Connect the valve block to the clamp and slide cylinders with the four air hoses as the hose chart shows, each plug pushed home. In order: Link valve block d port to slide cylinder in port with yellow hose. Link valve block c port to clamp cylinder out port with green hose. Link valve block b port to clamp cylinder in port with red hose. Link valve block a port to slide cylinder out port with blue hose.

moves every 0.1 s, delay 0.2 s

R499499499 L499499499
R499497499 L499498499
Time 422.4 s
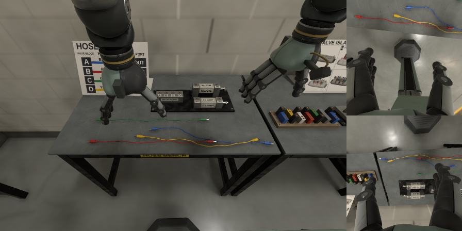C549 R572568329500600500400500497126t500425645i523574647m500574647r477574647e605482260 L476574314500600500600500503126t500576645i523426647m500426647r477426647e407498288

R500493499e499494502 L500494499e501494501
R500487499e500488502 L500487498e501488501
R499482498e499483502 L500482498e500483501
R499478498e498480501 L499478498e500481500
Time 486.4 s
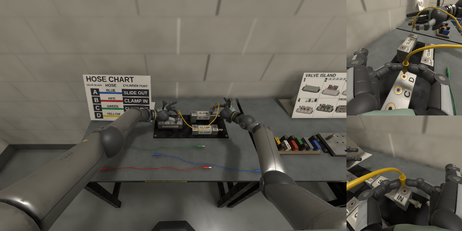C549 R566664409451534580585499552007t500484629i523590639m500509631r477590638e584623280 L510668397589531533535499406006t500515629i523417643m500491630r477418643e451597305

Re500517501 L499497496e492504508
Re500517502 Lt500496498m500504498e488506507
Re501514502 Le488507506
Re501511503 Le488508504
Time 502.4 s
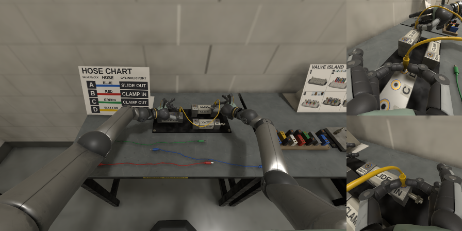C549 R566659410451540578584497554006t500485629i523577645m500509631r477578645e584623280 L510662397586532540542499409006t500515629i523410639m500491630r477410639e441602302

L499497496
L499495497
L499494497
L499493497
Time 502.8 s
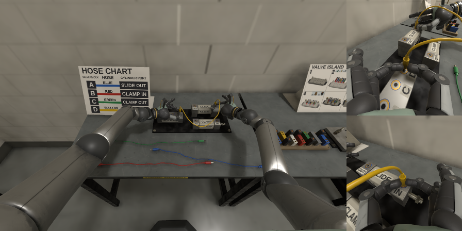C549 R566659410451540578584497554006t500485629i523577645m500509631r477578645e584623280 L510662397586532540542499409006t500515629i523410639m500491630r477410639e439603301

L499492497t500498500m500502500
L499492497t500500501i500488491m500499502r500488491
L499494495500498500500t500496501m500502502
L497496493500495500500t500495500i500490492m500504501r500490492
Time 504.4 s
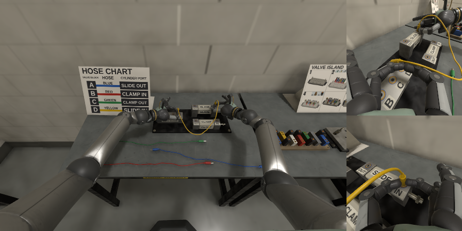C549 R566659410451540578584497554006t500486629i523577645m500509631r477578645e585623280 L508658394581533548551499414000t500508631i523399630m500495633r477399630e431617288

Li500506505r500506505
Li500507505r500507505
Li500504503r500504503
Li500501501r500501501
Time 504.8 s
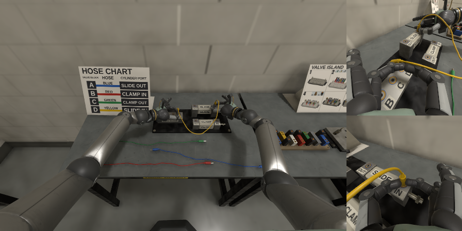C549 R566659410451540578584497554006t500485629i523577645m500509631r477578645e584623280 L508658394581533548551499414000t500508630i523406636m500495633r477406636e431617288

Li500501500r500501500
Li500500499r500500499
hold
hold
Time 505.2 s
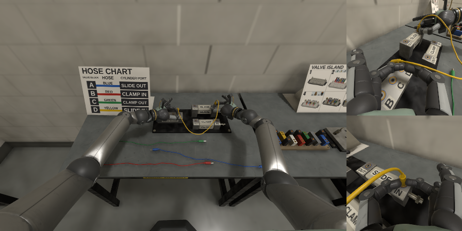C549 R566659410451540578584497554006t500485629i523577645m500509631r477578645e584623280 L508658394581533548551499414000t500508630i523409639m500495633r477409639e431617288

hold
hold
hold
hold
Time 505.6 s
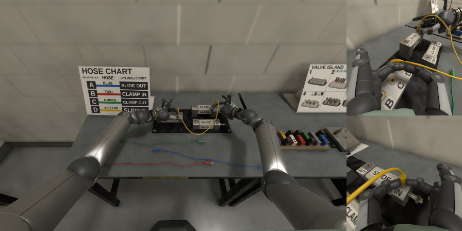C549 R566659410451540578584497554006t500485629i523577645m500509631r477578645e584623280 L508658394581533548551499414000t500508630i523414642m500495633r477414642e431617288

hold
hold
hold
hold
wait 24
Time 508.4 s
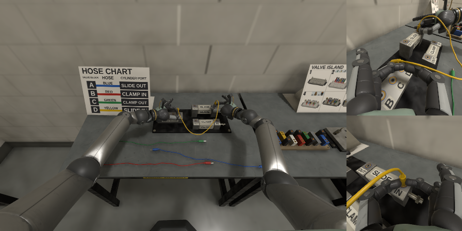C549 R566659410451540578584497554006t500485629i523577645m500509631r477578645e584623280 L508658394581533548551499414000t500508630i523414642m500495633r477414642e431617288

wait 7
Rt500514490m500478483
Rt500507496m500489493
Rt500499500m500499500
Rm500501500
Rt500499500
Rt500499500m500502500
Rt500498500m500502500
Rt500494500i500505498m500507500r500505498
Rt500490501i500514493m500510500r500513493
Rt500491500i500517490m500509500r500514492
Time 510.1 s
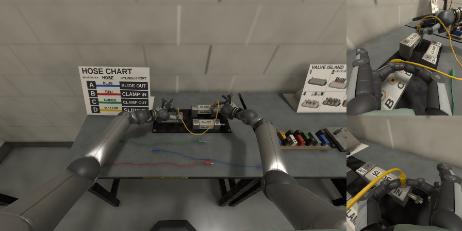C549 R566659410451540578584497554009t500484629i523577645m500511631r477578645e584623280 L508658394581533548551499414000t500508630i523414642m500495633r477414642e431617288

Rt500496499i500517489m500506499r500514492
Rt500500499i500512491r500512491
Ri500509493r500510492
Rr500507494
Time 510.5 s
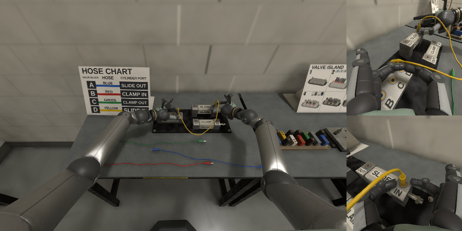C549 R566659410451540578584497554027t500475629i523593637m500520631r477591638e584623280 L508658394581533548551499414000t500508630i523414642m500495633r477414642e431617288

Ri500503497
hold
Rt500499500i500501499m500501500r500501499
R501498496
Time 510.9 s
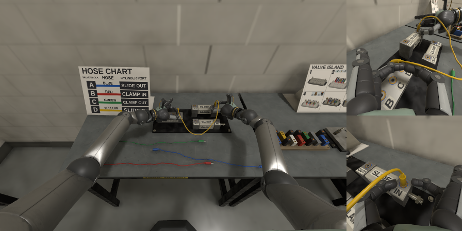C549 R566659410451540578584497554027t500476628i523601630m500521630r477601630e584623280 L508658394581533548551499414000t500508630i523414642m500495633r477414642e431617288

R503497493
R505496489
R506496487
R507495487
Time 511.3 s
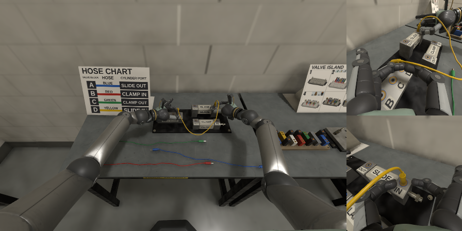C549 R567659408452540578584497554028t500476629i523602629m500522630r477602629e585624279 L508658394581533548551499414000t500508630i523414642m500495633r477414642e431617288

R506496488
R504497491
hold
hold
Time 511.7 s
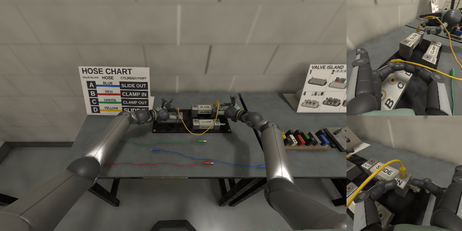C549 R569658404452540578584497554029t500476629i523602629m500522630r477602629e586626274 L508658394581533548551499414000t500508630i523414642m500495633r477414642e431617288

hold
hold
R500498499e494501505
Re484503508
Re477502510
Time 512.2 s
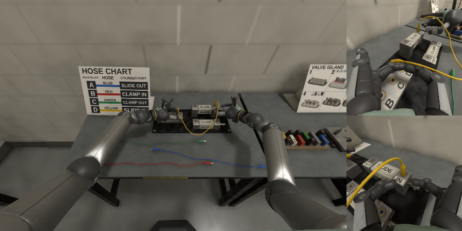C549 R570658403451540578584497554029t500476629i523602629m500522630r477602629e587626273 L508658394581533548551499414000t500508630i523414642m500495633r477414642e431617288

Re475500512
Re475498512
Re476497513
Re476495514
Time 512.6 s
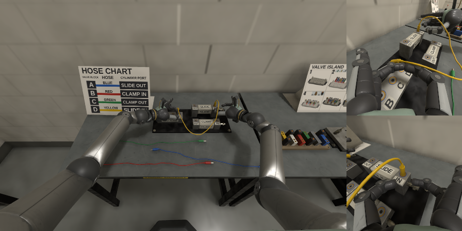C549 R570657403451540578584497554029t500476629i523602629m500522630r477602629e578627277 L508658394581533548551499414000t500508630i523414642m500495633r477414642e431617288

Re477494514
Re478493514
Re479492514
Re480490514
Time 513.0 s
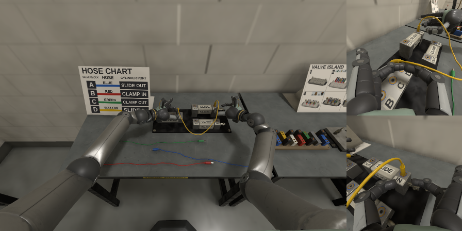C549 R570657403451540578584497554029t500476629i523602629m500522630r477602629e567626281 L508658394581533548551499414000t500508630i523414642m500495633r477414642e431617288

Re480489514
R500498499e482488514
R509493497500500496500
R520488495500500491500e502497504
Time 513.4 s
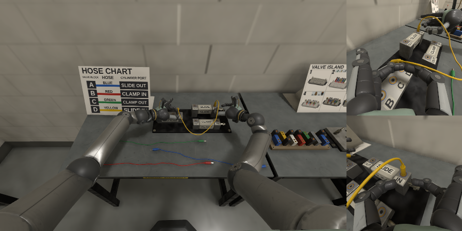C549 R570657403451540578584497554029t500476629i523602629m500522630r477602629e557622287 L508658394581533548551499414000t500508630i523414642m500495633r477414642e431617288

R525485493499500489500
R523483492499500488500
R517483491500499488500
R511482490500499488500
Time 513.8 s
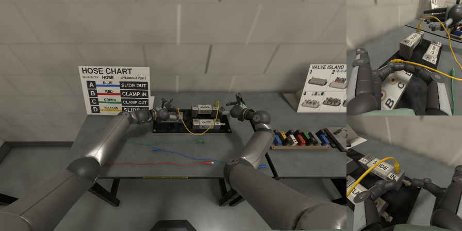C549 R576654401455544578583490554029t500476629i523602629m500522630r477602629e556620289 L508658394581533548551499414000t500508630i523414642m500495633r477414642e431617287

R504481490500499487500
R499479490499499487500
R496475488499499487500
R495472487499499488500
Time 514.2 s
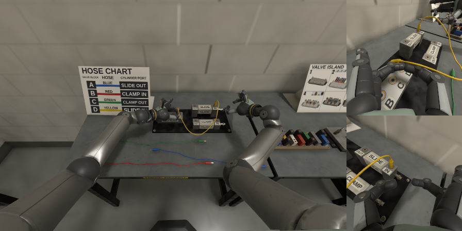C549 R583646397464553577579473555029t500476629i523602629m500522630r477602629e554621288 L508658394581533548551499414000t500508630i523414642m500495633r477414642e431617288

R494472486499499488500
R494472486499499487500
R493475486499499488500
R493476485499499488500
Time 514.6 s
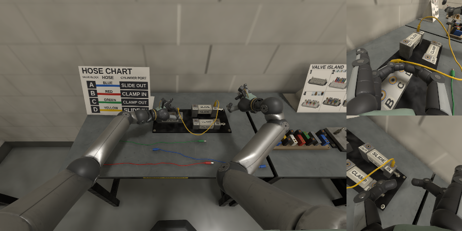C549 R582635392475560576572459556029t500476629i523602629m500522630r477602629e549622286 L508658394581533548551499414000t500508630i523414642m500495633r477414642e431617288

R492483485499498489500
R491489485498498489500
R488495483498499489500
R486498482498499490500
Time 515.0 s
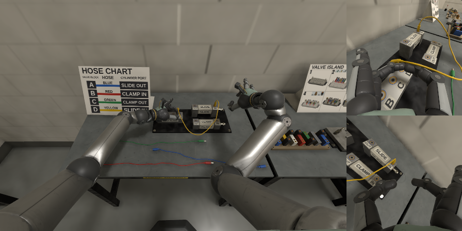C549 R579626386485565575562447558029t500476629i523602629m500522630r477602629e544622284 L508658394581533548551499414000t500508630i523414642m500495633r477414642e431617288

R481500480497498490500
R476501480497498491500
R472503479497498491500
R471503478497498492500
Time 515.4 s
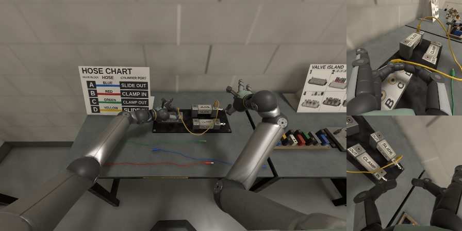C549 R572625379495569572552440561029t500476629i523602629m500522630r477602629e547629274 L508658394581533548551499414000t500508630i523414642m500495633r477414642e431617288

R468502478497497493500
R467502480496497493500
R469503481496498493500
R471505482496498494500
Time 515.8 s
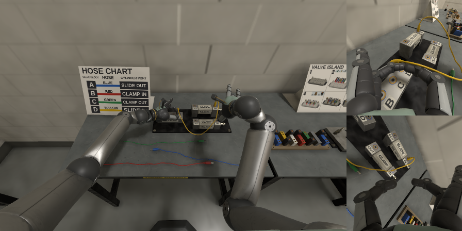C549 R561627371501572569543437565029t500476629i523602629m500522630r477602629e553635264 L508658394581533548551499414000t500508630i523414642m500495633r477414642e431617288

R475505484495497495500
R478506487495497496500
R479508489495497496500
R483510491495497496500
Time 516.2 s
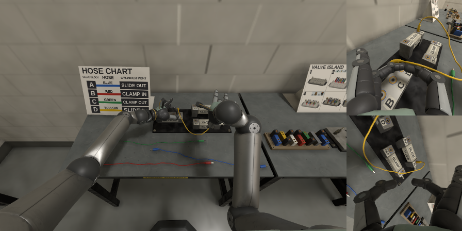C549 R547629362507576564533438571029t500476629i523602629m500522630r477602629e556636261 L508658394581533548551499414000t500508630i523414642m500495633r477414642e431617288

R485512491495497497500
R486515491494497497500
R486519492494496497500
R487522494495496498500
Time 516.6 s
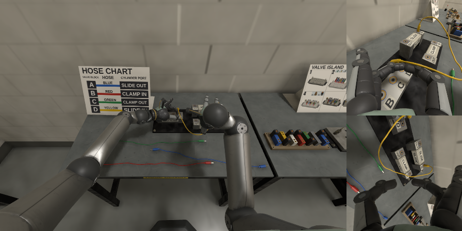C549 R539634358509580559526441577029t500476629i523602629m500522630r477602629e554636260 L508658394581533548551499414000t500508630i523414642m500495633r477414642e431617288

R488524495495497499500e503500501
R489525496495497499500
R490526497495496499500
R492527497495496499500
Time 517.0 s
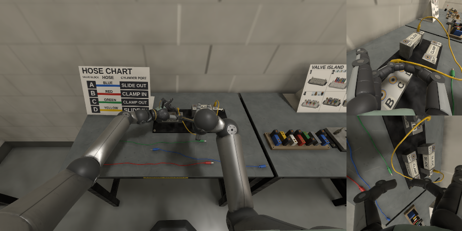C549 R533644355509585552520447583029t500476629i523602629m500522630r477602629e555636259 L508658394581533548551499414000t500508630i523414642m500495633r477414642e431617288

R495517497496498500500
R499506498
R499500498500500500500
hold
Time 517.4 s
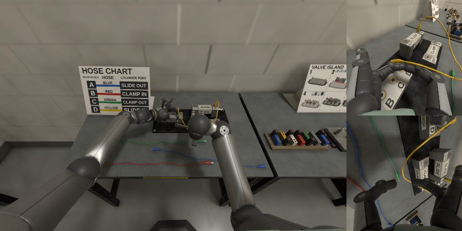C549 R529654354508588546515453587029t500476629i523602629m500522630r477602629e559636259 L508658394581533548551499414000t500508630i523414642m500495633r477414642e431617288

hold
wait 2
R501499499
R501500500
hold
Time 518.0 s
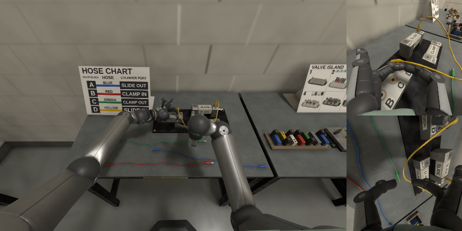C549 R529655354508588546515453587029t500476629i523602629m500522630r477602629e559636259 L508658394581533548551499414000t500508630i523414642m500495633r477414642e431617288

hold
hold
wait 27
R501502500t500501500m500499500
R502507502t500502500
